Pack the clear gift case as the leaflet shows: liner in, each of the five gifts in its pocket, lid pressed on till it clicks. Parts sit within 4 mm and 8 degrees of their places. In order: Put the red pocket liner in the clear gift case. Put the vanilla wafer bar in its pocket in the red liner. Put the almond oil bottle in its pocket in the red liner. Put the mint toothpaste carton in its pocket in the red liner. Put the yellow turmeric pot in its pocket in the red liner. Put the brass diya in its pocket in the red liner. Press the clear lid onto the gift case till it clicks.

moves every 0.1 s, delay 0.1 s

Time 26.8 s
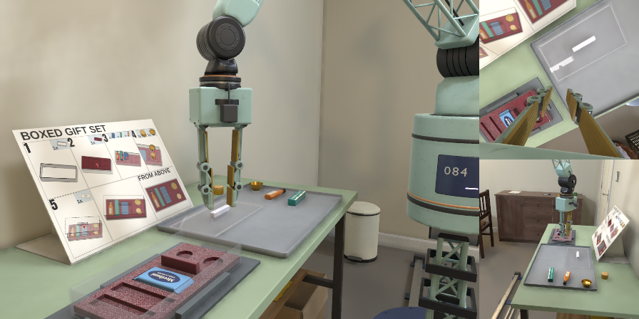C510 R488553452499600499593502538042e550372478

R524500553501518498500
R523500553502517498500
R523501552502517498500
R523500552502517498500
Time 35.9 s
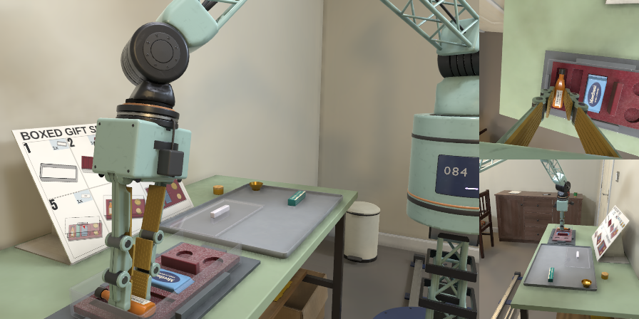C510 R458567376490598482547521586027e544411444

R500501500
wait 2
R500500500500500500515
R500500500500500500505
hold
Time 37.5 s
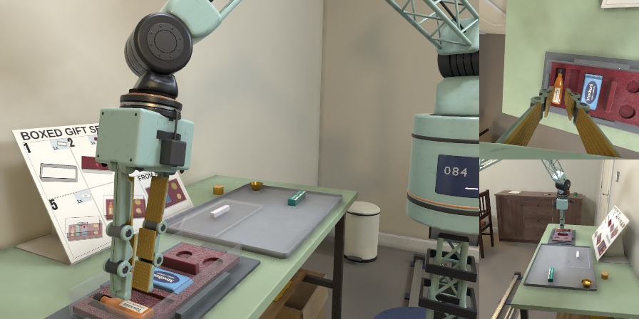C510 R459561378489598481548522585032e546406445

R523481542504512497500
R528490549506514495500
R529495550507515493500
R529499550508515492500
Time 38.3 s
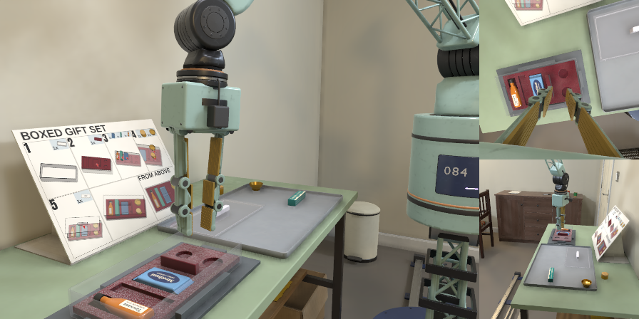C510 R480553415495600495577507563038e552381459

R529501551503514496500
R529500552503515497500
R529500551502515498500
R529501550502514498500
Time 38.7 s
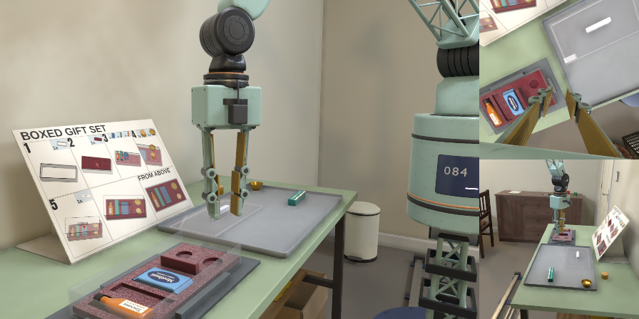C510 R492553436498600498589502546038e554372469

R529501551502514498500
R529500551502514498500
R529500551502514498500
R529500551501514498500
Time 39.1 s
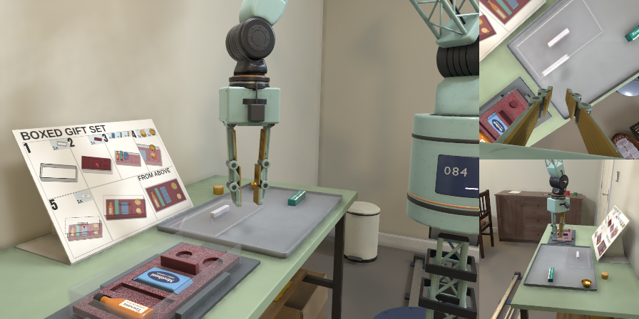C510 R504553457498600499596502526038e556364480

R529501550501515498500
R529500551502515498500
R529500550502514498500
R529500550502514498500
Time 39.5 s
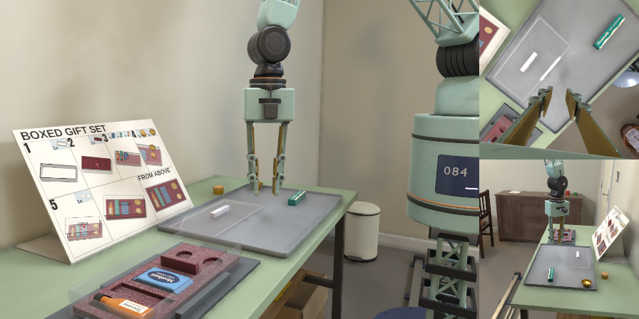C510 R516553478499600499600501505038e556358492

R529501551501515498500
R529501551501515499500
R529501551502514499500
R529502549502514499500
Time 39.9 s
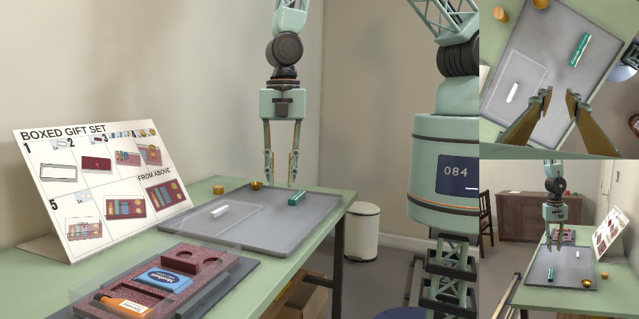C510 R527553499499600498599501484038e557354506

R527504547501514498500
R524508543501513498500
R521511537501511498500
R516515526501508499500
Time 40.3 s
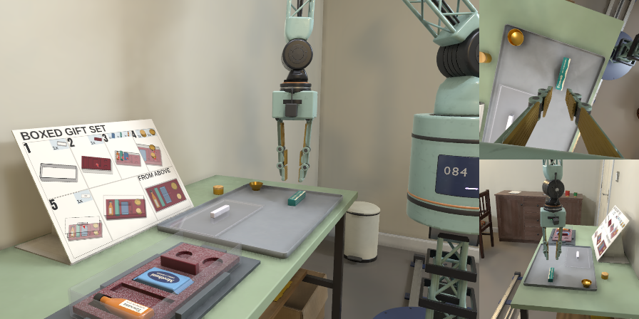C510 R538554519499600499594501465038e556353521

R510518518500506499500
R505516509500503499500
R503513504
R501506501
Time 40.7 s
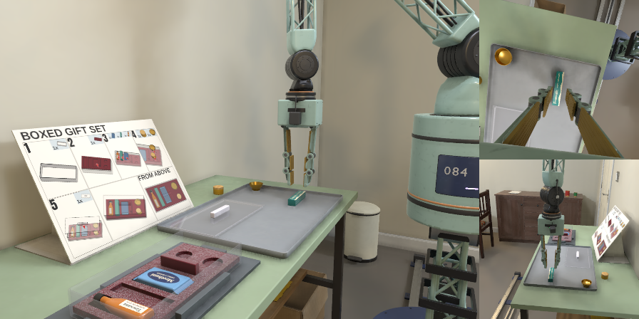C510 R543561527500600500590500457038e550358528

hold
hold
R500500499
hold
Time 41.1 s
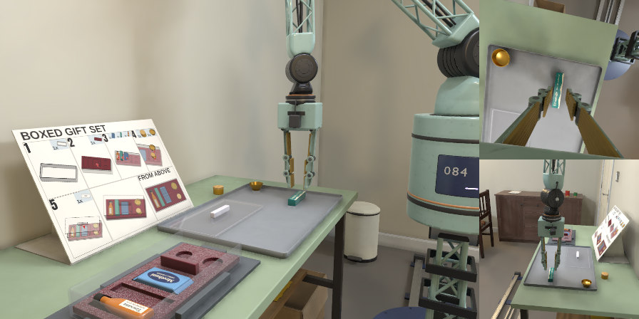C510 R544562528500600500590500457038e549360528

hold
R499505500
R498510501
R498513501500501500500
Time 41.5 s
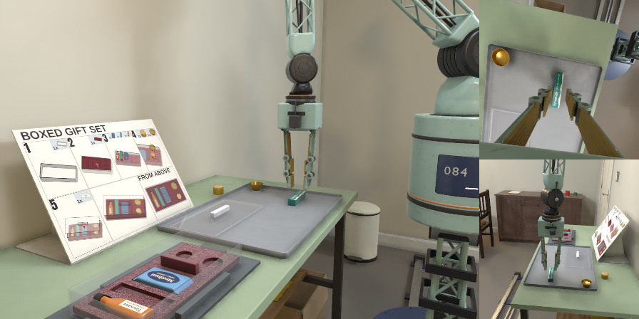C510 R543563527500600500590500457038e548360527

R499512501
R500511500
R499510500
R499506500
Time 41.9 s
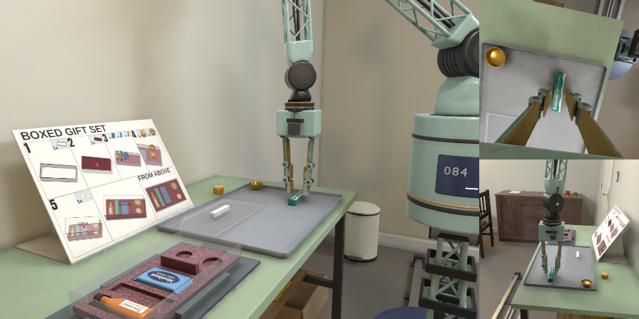C510 R543568528501600500590500456038e544365528

R500504500
hold
hold
hold
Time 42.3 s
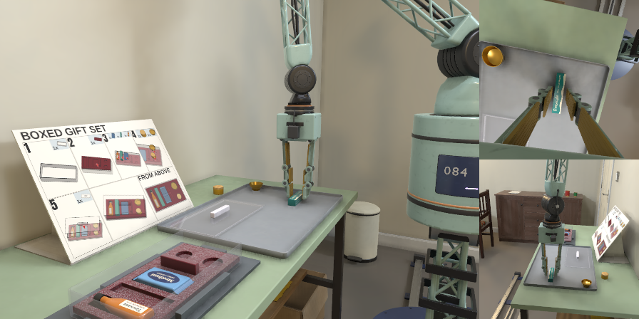C510 R543570528500600500590500456038e542367528

R500500500500500500474
hold
hold
hold
hold
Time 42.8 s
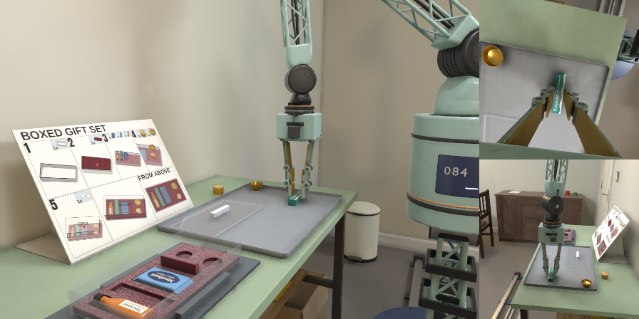C510 R543570528500600500590500456023e542367528

hold
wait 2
R500493500
R500484499500499500500
R498473496500497500500
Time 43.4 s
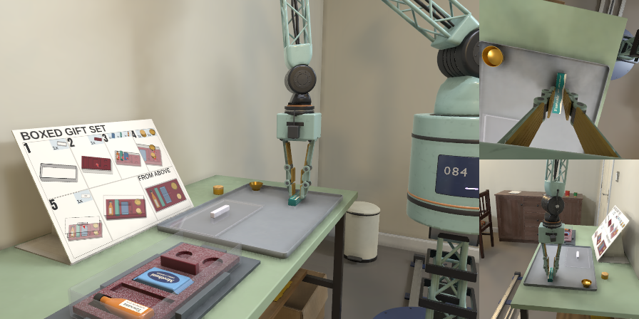C510 R543569528500600500590500456022e543367528

R494467491500494500500
R487468479500490499500
R480473466500487499500
R474483455500486499500
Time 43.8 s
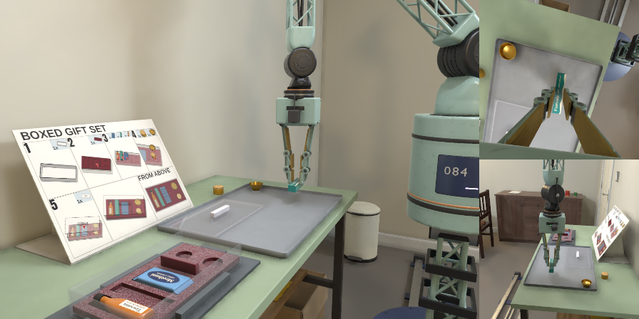C510 R540557524499600500593501464022e553355524

R471490451500485500500
R470496450499485501500
R470499450498485501500
R471500449498485501500
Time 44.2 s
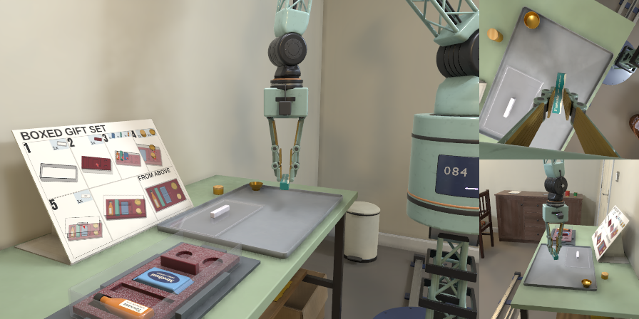C510 R529552505501600502599499484022e557353509

R471501449498485501500
R472501450498485501500
R472501451498485501500
R471501450498485501500
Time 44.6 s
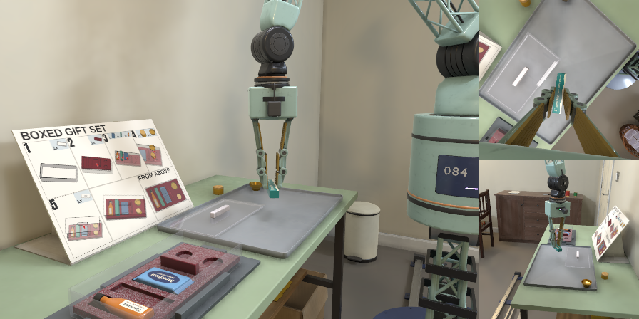C510 R517551484501600502600499506022e557357495

R470501450498485501500
R471501450498485501500
R471501450498485501500
R471500451498485501500
